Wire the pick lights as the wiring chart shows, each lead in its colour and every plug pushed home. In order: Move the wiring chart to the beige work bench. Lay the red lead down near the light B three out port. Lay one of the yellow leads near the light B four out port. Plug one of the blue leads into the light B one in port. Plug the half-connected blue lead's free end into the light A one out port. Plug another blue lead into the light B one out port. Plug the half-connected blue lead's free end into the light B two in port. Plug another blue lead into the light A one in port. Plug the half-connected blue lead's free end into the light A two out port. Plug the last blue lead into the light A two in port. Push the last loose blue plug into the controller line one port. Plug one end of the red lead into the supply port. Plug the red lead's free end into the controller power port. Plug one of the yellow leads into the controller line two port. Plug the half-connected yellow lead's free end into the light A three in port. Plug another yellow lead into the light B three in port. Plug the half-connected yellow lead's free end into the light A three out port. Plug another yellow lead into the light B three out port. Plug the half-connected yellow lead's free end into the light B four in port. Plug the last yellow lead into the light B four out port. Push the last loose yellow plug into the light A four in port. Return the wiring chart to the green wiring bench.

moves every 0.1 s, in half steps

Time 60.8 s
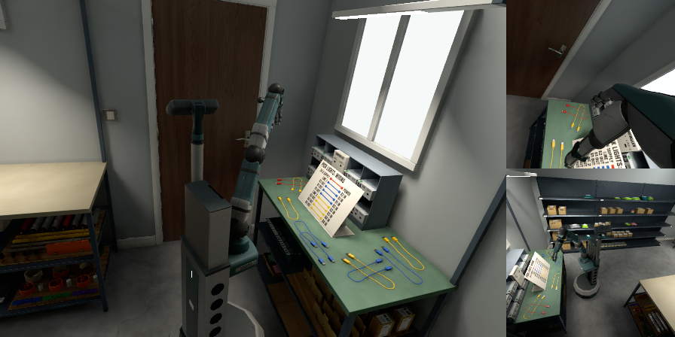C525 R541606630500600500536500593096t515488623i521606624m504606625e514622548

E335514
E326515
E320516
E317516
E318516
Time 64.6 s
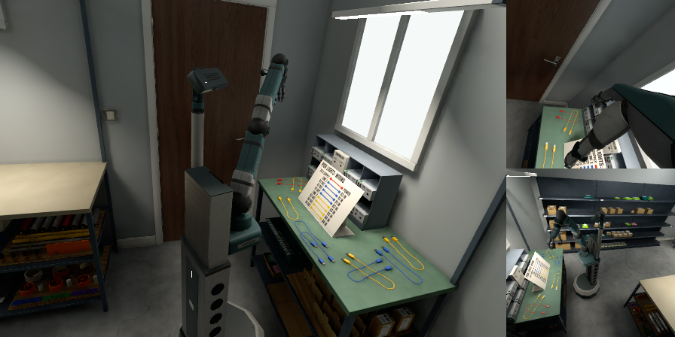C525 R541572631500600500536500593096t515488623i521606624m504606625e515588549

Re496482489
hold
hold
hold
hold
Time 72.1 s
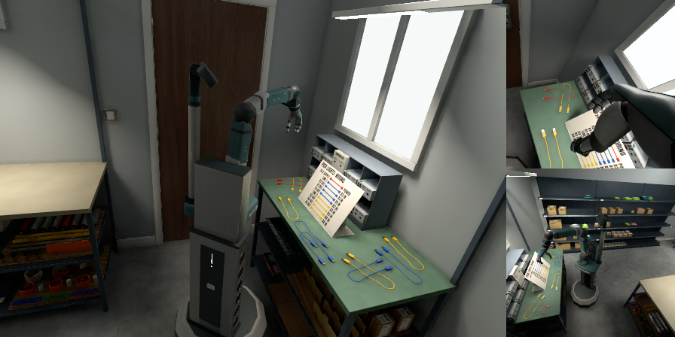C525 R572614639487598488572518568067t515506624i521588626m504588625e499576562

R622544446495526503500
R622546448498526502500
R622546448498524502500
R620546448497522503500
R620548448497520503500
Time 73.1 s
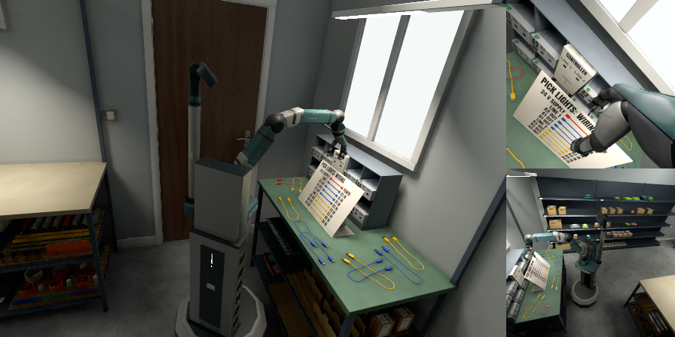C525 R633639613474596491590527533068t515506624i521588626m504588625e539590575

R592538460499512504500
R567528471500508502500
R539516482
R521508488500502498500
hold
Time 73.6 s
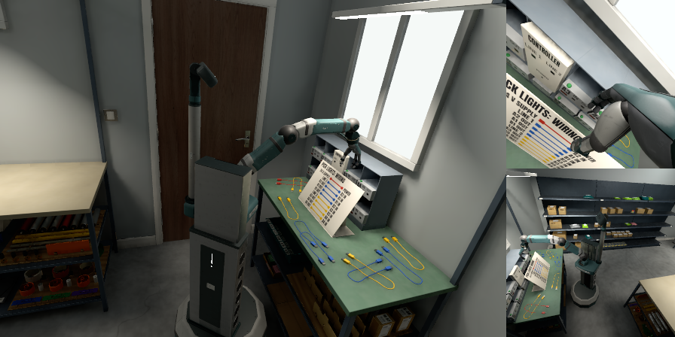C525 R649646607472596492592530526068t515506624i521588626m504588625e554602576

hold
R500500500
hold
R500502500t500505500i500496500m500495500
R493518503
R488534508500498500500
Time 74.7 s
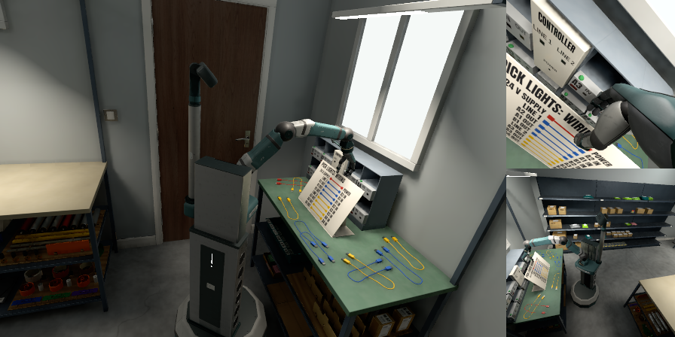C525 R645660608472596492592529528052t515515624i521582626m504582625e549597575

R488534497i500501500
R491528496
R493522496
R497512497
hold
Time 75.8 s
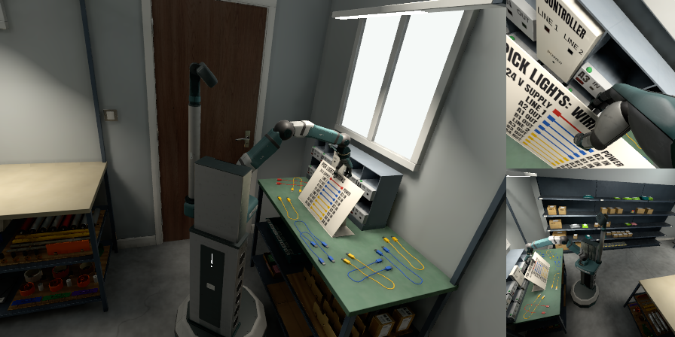C525 R643667608472596492592529528046t515516624i521577626m504577625e548596575

Rt500504500i500494500m500495500
Rt500504500i500494500m500495500
Rt500504500i500494500m500495500
Rt500504500i500494500m500495500
Rt500504500i500494500m500495500
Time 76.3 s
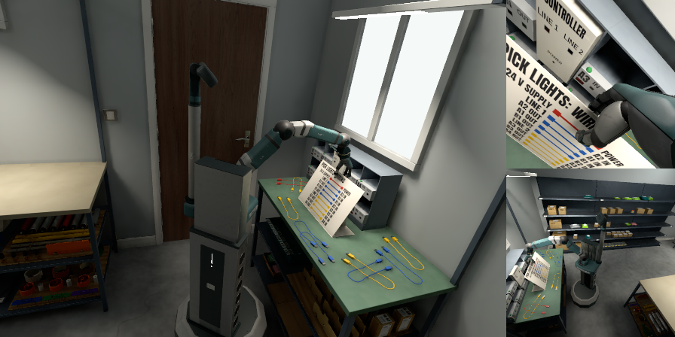C525 R643667608472596492592529528033t515521624i521568626m504570625e548596575

Rt500504500i500494500m500495500
Rt500505500i500494500m500495500
Rt500505500i500494500m500495500
Rt499505500i500494500m500495500
Rt499505500i500494500m500495500
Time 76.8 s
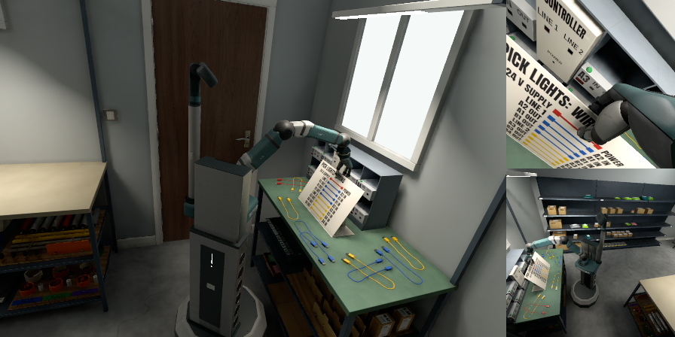C525 R643667608472596492592529528016t515529625i521558626m504561625e548596575

Rt500505500i500493500m500495500
Rt500505500i500494499m500495500
Rt500505500i500498499m500495500
Rt500505500m500495500
Rt500505500m500495500
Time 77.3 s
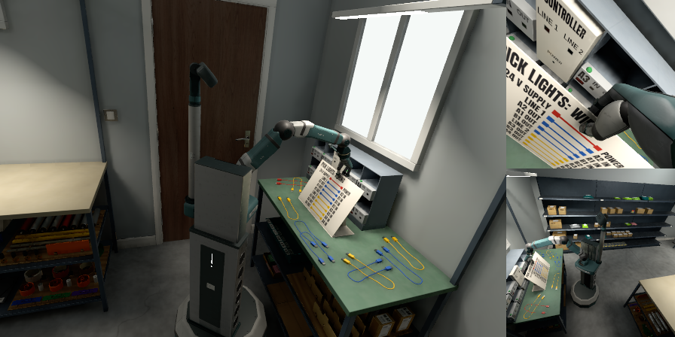C525 R643667608472596492592529528004t515535625i521553626m504555625e548596575

Rt500505500
Rt500502499i500498499m500499499
Rt502515494i499489496m500494496
Rt503529486i498481491m501489494
Rt505537479i498475487m501486492
hold
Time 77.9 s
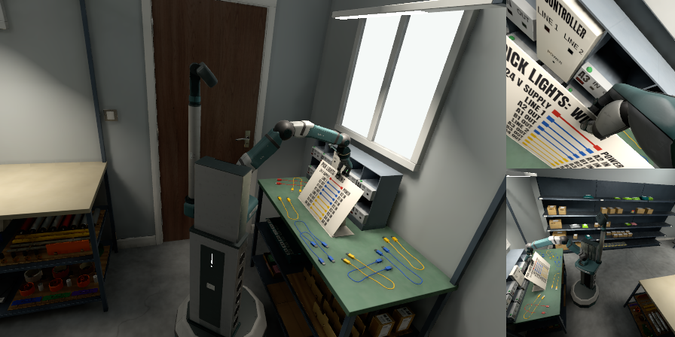C525 R643667608472596492591529528000t515540624i522552625m505552625e548596575

Rt505535480i497476487
R500496498m502486492
hold
hold
hold
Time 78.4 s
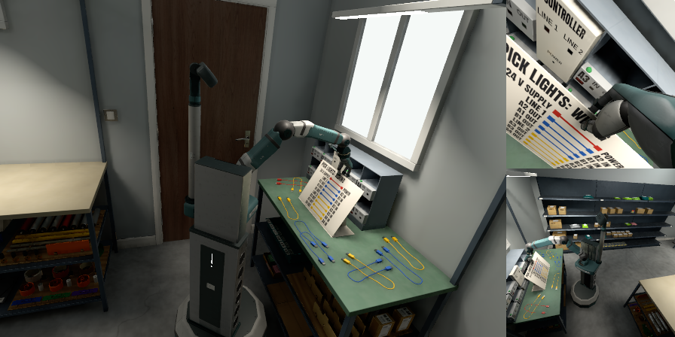C525 R643667607472596492592529528000t515540624i521551625m501552625e548596575

R500488500
R500474498
R499462496
R495454493
R483448486
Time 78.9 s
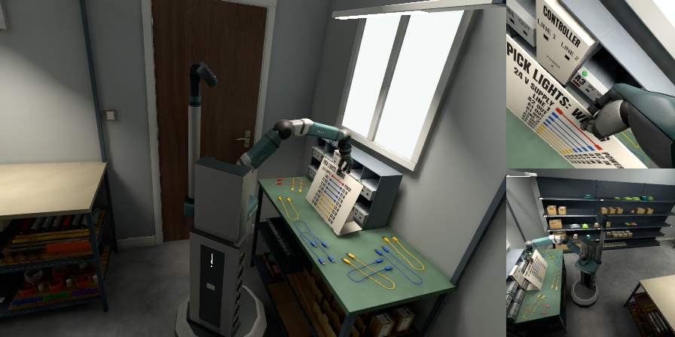C525 R642660607472596492592529528000t515540624i521551625m501551625e546595574

R468446479500502502500
R453452482
R443462490
R434476502500496500500t504536480i498476486
R424486510500492500500
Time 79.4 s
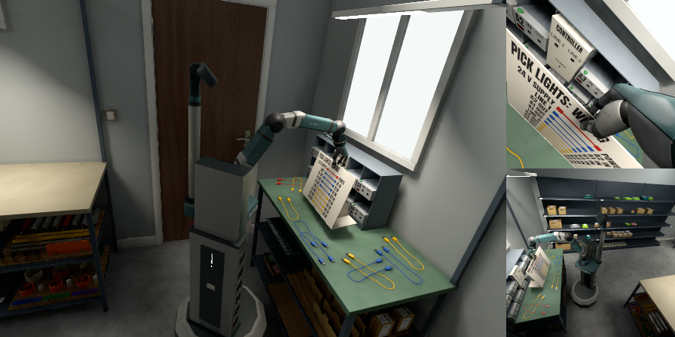C525 R629649604472596492592529528000t516540624i521551625m502550624e533586571

R417492517500490502500
R416496521500490502500
R418498521500490502500
R422500520500490502500
R435500519500490502500
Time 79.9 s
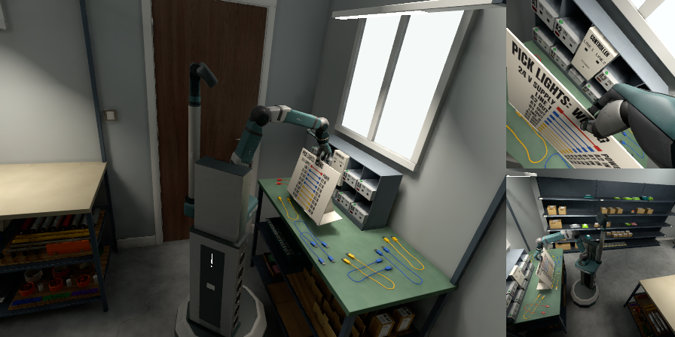C525 R607649608473596489589529536000t515540624i520551625m502550624e515579567

R448498515500492502500t503536480
R467498511
R482498506500498500500
hold
hold
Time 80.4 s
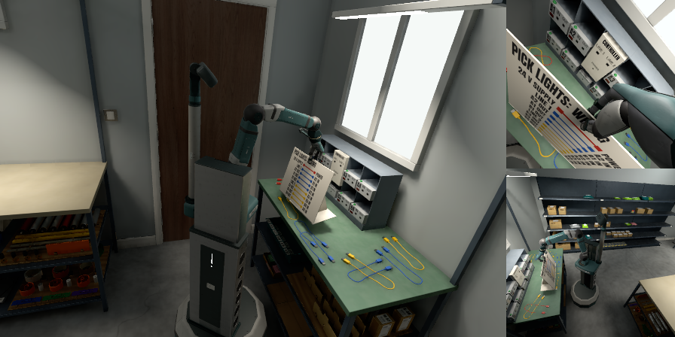C525 R599649611474596488587529540000t515540624i520551625m502550624e509578565

hold
hold
hold
hold
R498500500
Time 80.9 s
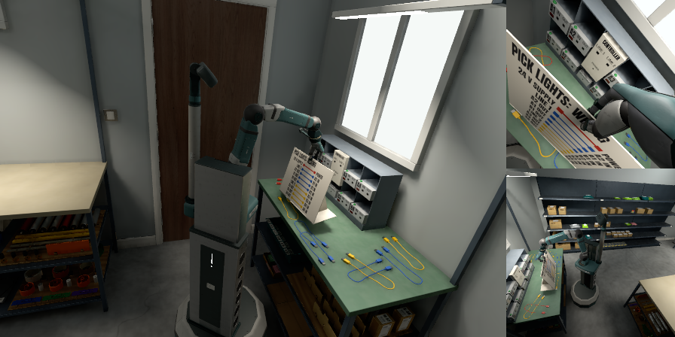C525 R599649611474596488587529540000t515540624i520551625m502550624e509578565

hold
R500498500t502536480
hold
hold
B500500503
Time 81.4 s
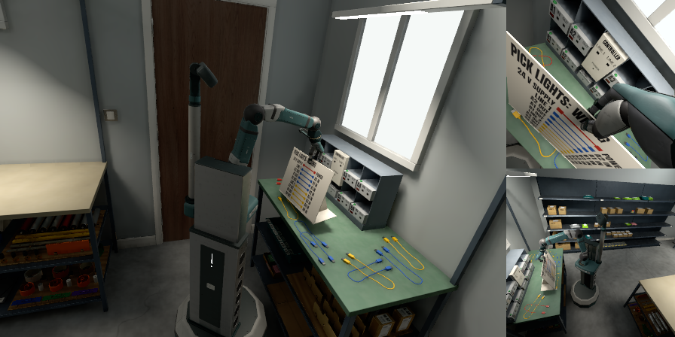C525 R599649611474596488587529540000t515540624i520551625m502550624e509578565

B500500508
B500500515
B500500522
B500500529
B500500534
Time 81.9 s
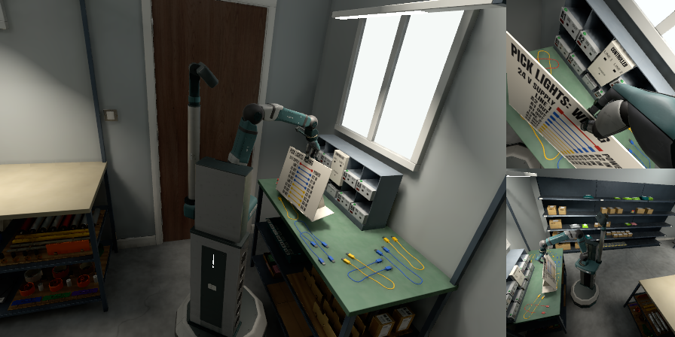C525 R594649618474596486584529546000t515540624i520551625m502550624e508578566

Rt501536480m504487492 B500500540
R497498501 B500500545
B500500550
B500500555
B500500560
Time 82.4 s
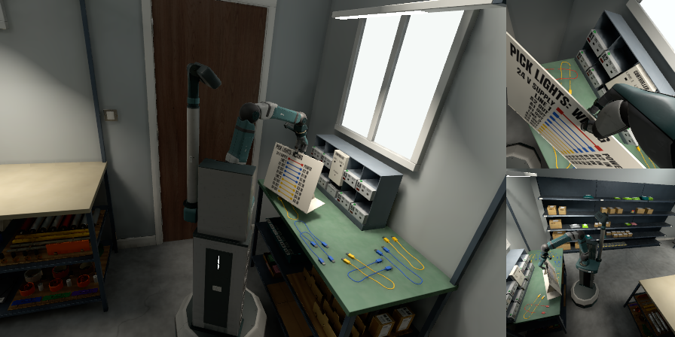C525 R579649635477596482575529560000t514540624i520551625m502550624e504578569

B500500565
B500500568
B500500572
B500500575
R499498502 B500500578
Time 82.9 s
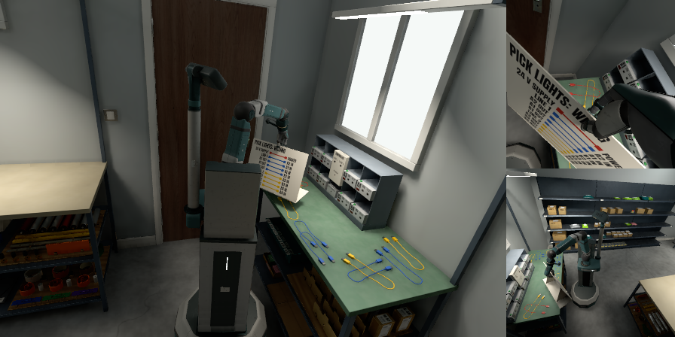C525 R553649656483596477556529577000t514540624i520551625m502550624e497578572

R499498502500498500500 B500500580
B500500582
B500500583
B500500584
B500500585
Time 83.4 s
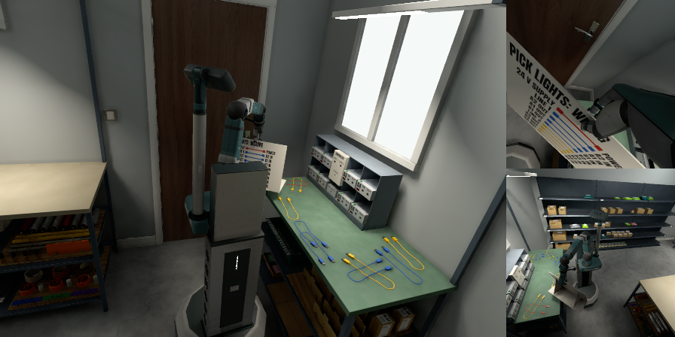C525 R515649670491596472529529591000t514540624i520551625m502550624e488578573

B500500585
B500500584
B500500583
B500500582
B500500580
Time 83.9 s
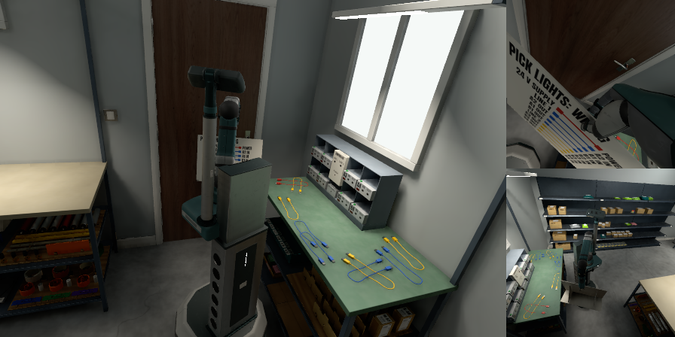C525 R479649672500596471502529596000t514540624i520551625m502550624e480578571

B500500577
B500500574
B500500571
B500500567
B500500563
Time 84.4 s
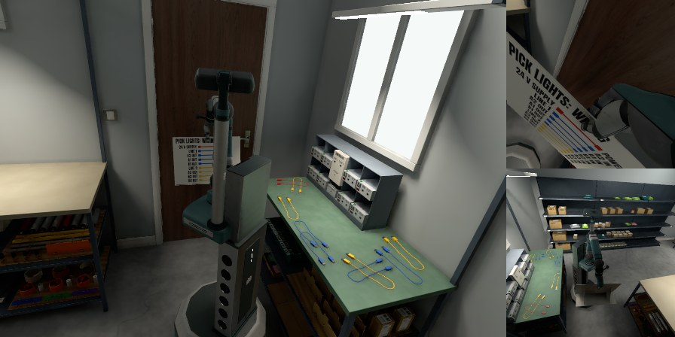C525 R441649662509596472472529592000t514539624i520551625m502550624e473578567

B500500558
B500500554
R502498500 B500500549
B500500543
B500500537
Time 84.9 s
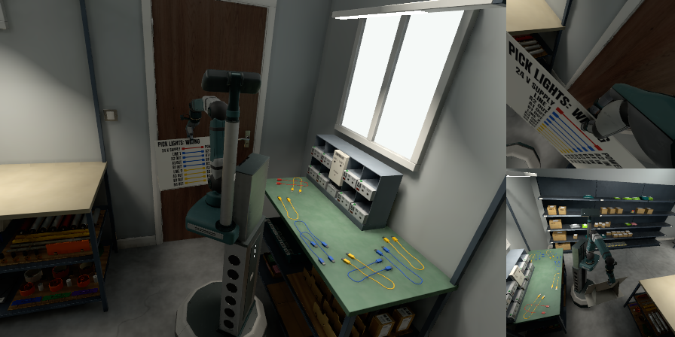C525 R419649650514596475455529584000t514539624i520551625m502550624e469578563

B500500532
Rt500536479i498475486m503486492 B500500526
B500500520
Rm502487493 B500500513
R502498501498502499500i498476486m500489494 B500500507
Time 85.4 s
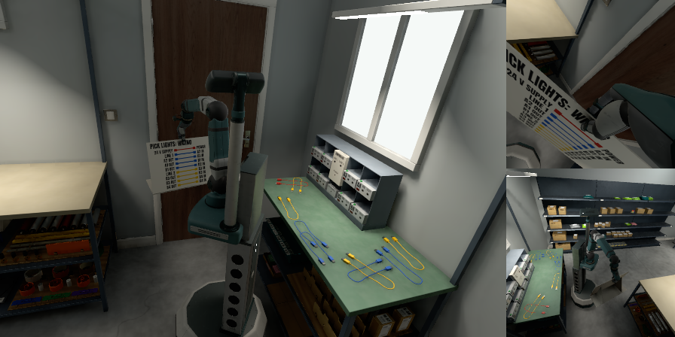C525 R409649643516596476447529580000t514539624i521550624m506551625e467578561

Ri498477487m499490495 B502500502
R500498500500500500500m500488493 B508500500
Rt505537480i498479488m504483490 B516500499
R497500501 B525500499
B533500500
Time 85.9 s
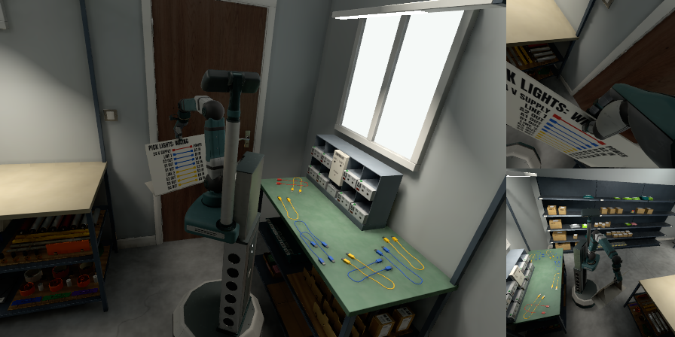C525 R405649644516596476447529580000t511539624i521549624m503552625e461578563

R497500501i498478487m502486492 B541500500
B548500500
B554500500
B559500500
B563500500
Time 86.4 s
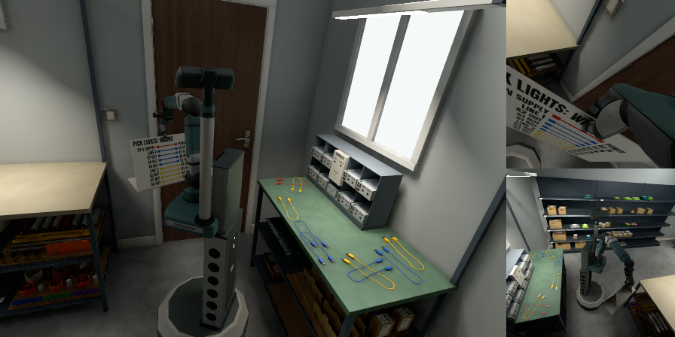C525 R377649652516596476447529580000t511539624i521549624m504552625e435578570

Rt506537480i498479488 B566500500
B569500500
B570500500
B570500500
B569500500
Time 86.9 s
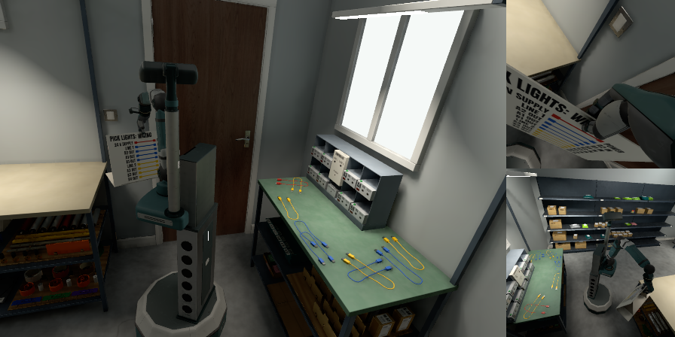C525 R344649661516596476448529580000t512539624i521549624m504552625e399578580

B567500500
B562500500
Rt507537479 B558500500
B553500500
B547500500
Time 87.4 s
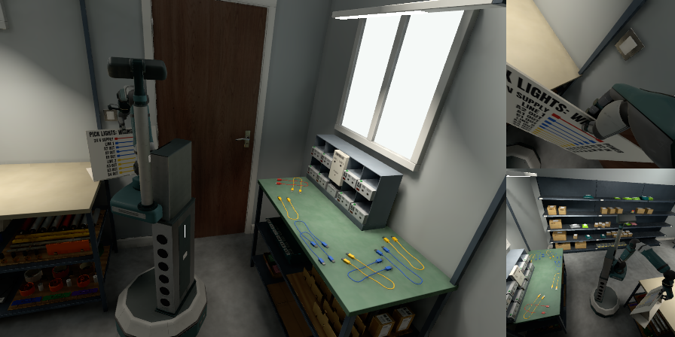C525 R308649670516596476448529580000t512539624i521549624m504552625e366578588

B540500500
B532500500
B524500500
B516500500
Rt508537479 B508500500
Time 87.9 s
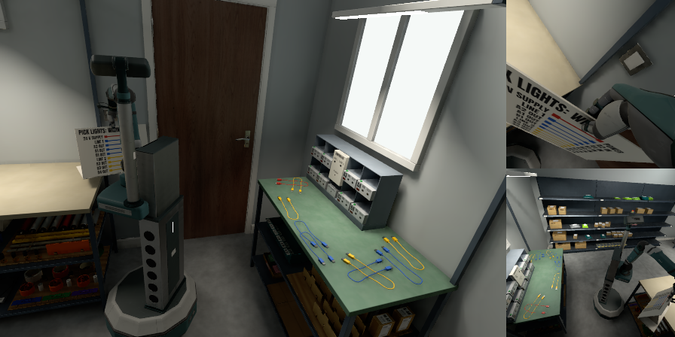C525 R292649674516596476448529580000t512539624i521549624m504552625e351578593

hold
hold
hold
hold
R473500488498492499500
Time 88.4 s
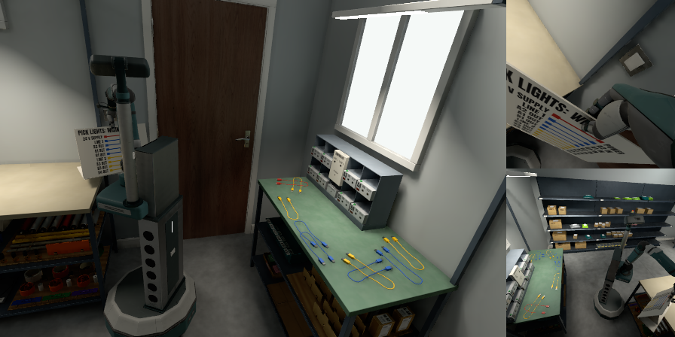C525 R292649674516596476448529580000t513539624i521549624m504552625e350578593

R446500473496486499500
R429500463496482499500
R421498455496478499500t509538479
R417498448497478497500
R413502442497478497500
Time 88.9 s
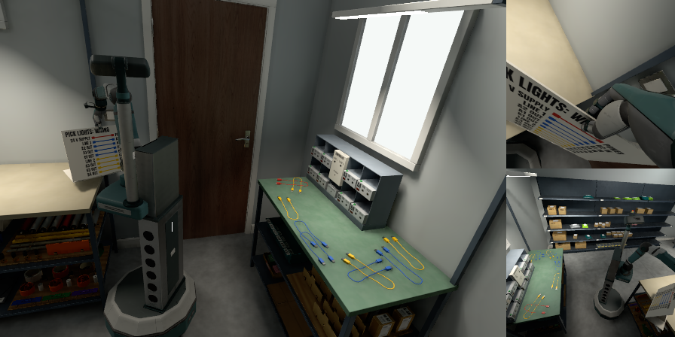C525 R274649665523594476435533569000t513539624i521549624m504552625e344579595

R415502436497476497500
R419502431497476497500
R423502426497478497500
R426500423497478497500
R430500418497478497500
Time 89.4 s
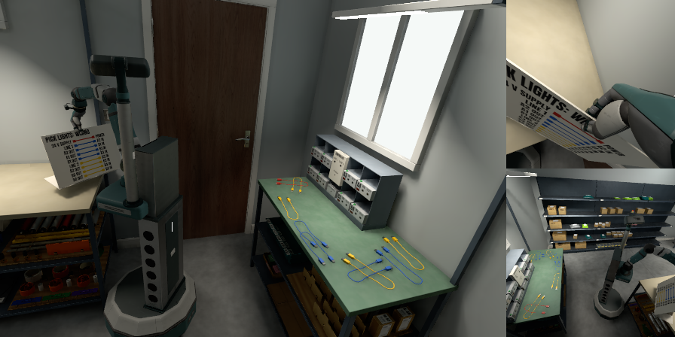C525 R254650647531593480423537552000t513539624i521549624m504552625e335581596

R433502415497478497500
R437504412497478497500
R441504412497478497500
R446504410497478497500
R451506413497480497500
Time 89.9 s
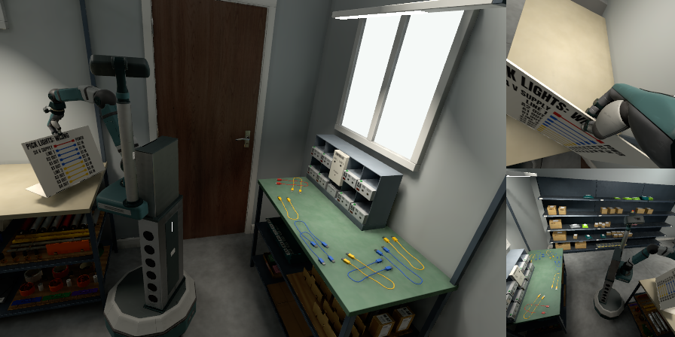C525 R238651625538592485415540533000t513539624i521549624m504552625e326584593

R455512426497484497500t509538478
R459516444499486497500
R459524472
R460530494
R459532506500500500500
